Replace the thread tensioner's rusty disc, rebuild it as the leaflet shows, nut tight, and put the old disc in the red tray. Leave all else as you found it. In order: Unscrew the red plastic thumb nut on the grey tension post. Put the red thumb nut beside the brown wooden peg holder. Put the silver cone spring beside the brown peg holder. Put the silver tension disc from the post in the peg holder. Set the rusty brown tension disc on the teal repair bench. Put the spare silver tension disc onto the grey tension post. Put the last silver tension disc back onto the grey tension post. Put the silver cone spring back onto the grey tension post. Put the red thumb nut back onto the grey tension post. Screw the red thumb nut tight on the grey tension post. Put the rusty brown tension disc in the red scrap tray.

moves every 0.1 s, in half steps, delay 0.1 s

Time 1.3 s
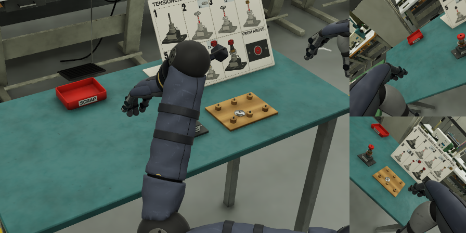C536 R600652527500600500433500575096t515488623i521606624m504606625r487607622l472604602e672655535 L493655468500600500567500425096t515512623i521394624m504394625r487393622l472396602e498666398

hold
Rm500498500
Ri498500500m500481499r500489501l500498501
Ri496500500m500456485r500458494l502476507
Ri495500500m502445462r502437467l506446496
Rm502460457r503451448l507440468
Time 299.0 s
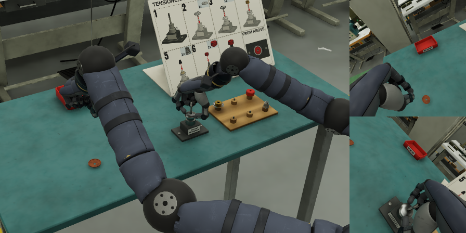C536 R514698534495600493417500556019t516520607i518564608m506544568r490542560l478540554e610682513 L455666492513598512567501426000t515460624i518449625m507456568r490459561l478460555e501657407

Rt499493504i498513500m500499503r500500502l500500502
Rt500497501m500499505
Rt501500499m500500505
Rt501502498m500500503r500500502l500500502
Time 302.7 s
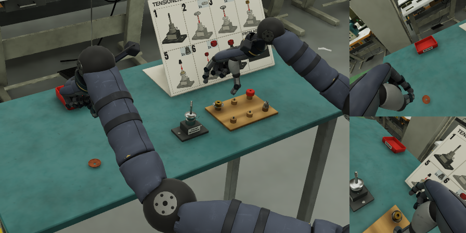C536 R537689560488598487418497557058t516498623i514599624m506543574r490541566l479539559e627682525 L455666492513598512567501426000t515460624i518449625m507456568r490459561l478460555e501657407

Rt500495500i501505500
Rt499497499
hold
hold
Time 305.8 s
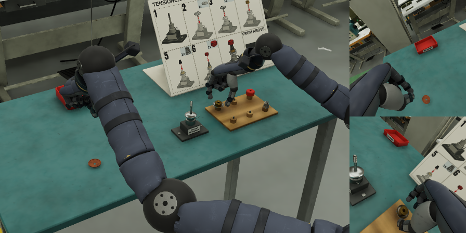C536 R537701560488598487418497557026t515518625i515576625m506543574r490540566l478539560e629689523 L455666492513598512567501426000t515460624i518449626m507456568r490459561l478460555e501657407

R502516499 Lt500497499
R502510499
R500506500
hold
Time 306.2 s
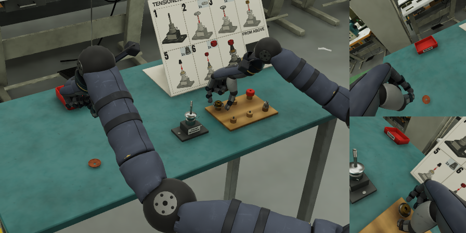C536 R538704560488598487418497557026t515518625i515576625m506543574r490540566l478539560e631690524 L455666492513598512567501426000t515460624i518449626m507456568r490459561l478460555e501657407

hold
hold
Rt500507500i500495500
hold
Rt500506500i500494500
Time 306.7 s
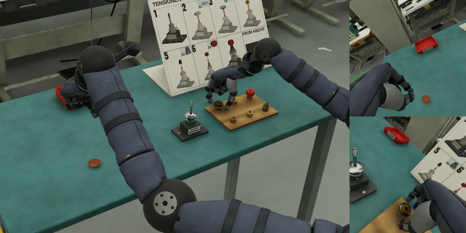C536 R538704561488598487418497557022t515522625i515573626m506543574r490540566l478539560e631690523 L455666492513598512567501426000t515460624i518449626m507456568r490459561l478460555e501657407

Rt500506500i500494500
Rt500501500i500494500
Rt500503499i500497499
Rt501507498i501494498m500500497r500500497l501500498
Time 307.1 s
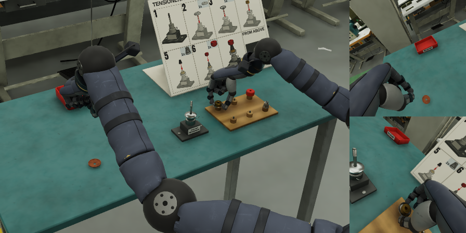C536 R538704561488598487418497557017t515524625i515569626m506543574r490540566l478539560e631690523 L455666492513598512567501426000t515460624i518449626m507456568r490459561l478460555e501657407

hold
Rt501508498i501493499m500500497r500500497l501500497
Rm500500497r500500497
Rt500507499m500500497r500500497l500500498
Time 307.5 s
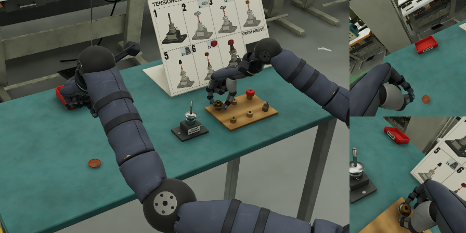C536 R538704561488598487418497557016t515526624i515569625m506543571r490540563l479539557e631690523 L455666492513598512567501426000t515460624i518449626m507456568r490459561l478460555e501657407

Rm500500497l500501498
hold
Rm500501498r500501498l500501498
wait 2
R500496497
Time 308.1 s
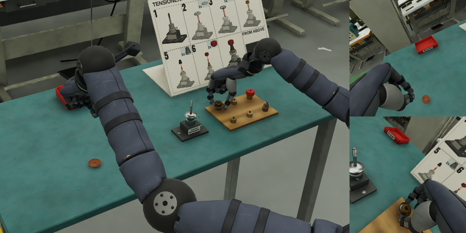C536 R538704561488598487418497557016t515525625i515569626m506544567r490541559l479540554e631690523 L455666492513598512567501426000t515460624i518449626m507456568r490459561l478460555e501657407

R500490497
R500482500
R500476500
R502470499i501494499r500501500
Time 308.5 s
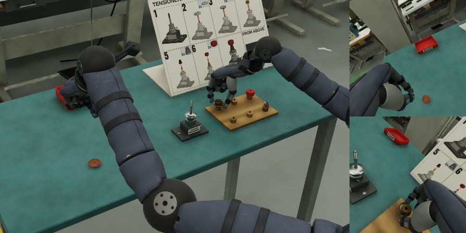C536 R538702560488598487418497557017t515525625i515569626m506544567r490541559l479540553e630689524 L455666492513598512567501426000t515460624i518449626m507456568r490459561l478460555e501657407

R502464499
R499456498l500500501
R496454495
R492450491
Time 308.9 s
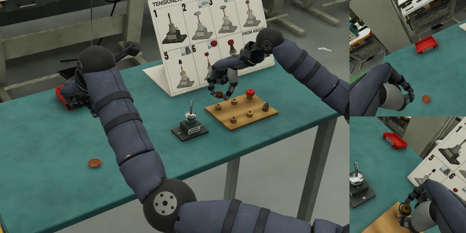C536 R538695560488598487418497557016t515526625i515569626m506544567r490542559l478540554e629685525 L455666492513598512567501426000t515460624i518449626m507456568r490459561l478460555e501657407

R489450486
R484454480
R477460472
R471468467
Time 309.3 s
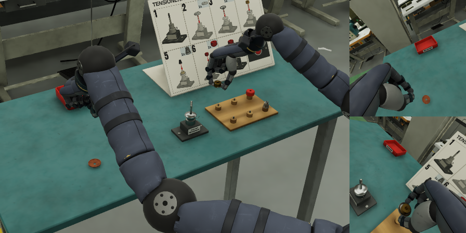C536 R535684557488598487418497557016t515526625i515569626m506544567r490542559l478540554e625679525 L455666492513598512567501426000t515460624i518449626m507456568r490459561l478460555e501657407

R466474461
R465484456
R465492456
R466494458t502506499
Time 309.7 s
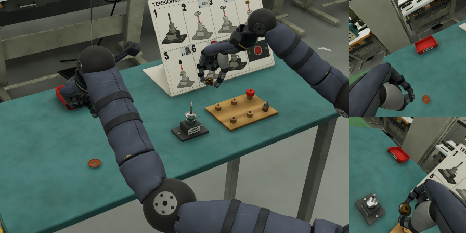C536 R528679549488598487418497557016t515526625i515569626m506544567r490542559l478540554e618675522 L455666492513598512567501426000t515460624i518449626m507456568r490459561l478460555e501657407

R466494458
R467494460
R473496463
R476502468
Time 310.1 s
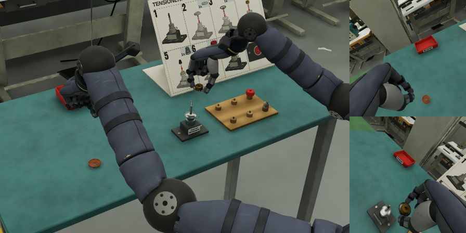C536 R520678540488598487418497557017t516525625i515569626m506544567r490542559l478540554e613674518 L455666492513598512567501426000t515460624i518449626m507456568r490459561l478460555e501657407

R480508472
R490516485
R495520494
R499518498
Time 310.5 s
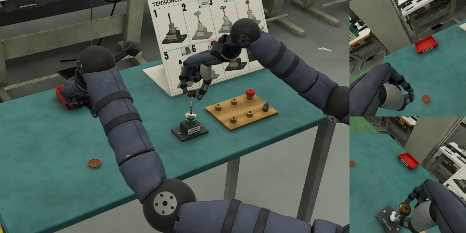C536 R516679534488598487418497557017t516525625i515569626m506544567r490542559l478540554e610675515 L455666492513598512567501426000t515460624i518449626m507456568r490459561l478460555e501657407

R500512500
R500504500t499506499
hold
hold
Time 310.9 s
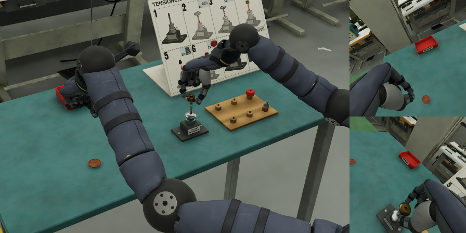C536 R516682534488598487418497557017t516525625i515569626m506544567r490542559l478540554e610676515 L455666492513598512567501426000t515460624i518449626m507456568r490459561l478460555e501657407

hold
R503500500
R503502500
hold
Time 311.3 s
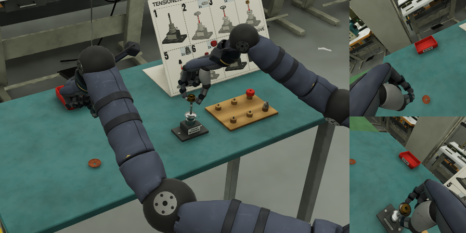C536 R516682534488598487418497557017t515525625i515569626m506544567r490542559l478540554e610677515 L455666492513598512567501426000t515460624i518449626m507456568r490459561l478460555e501657407

R502502499
hold
hold
hold
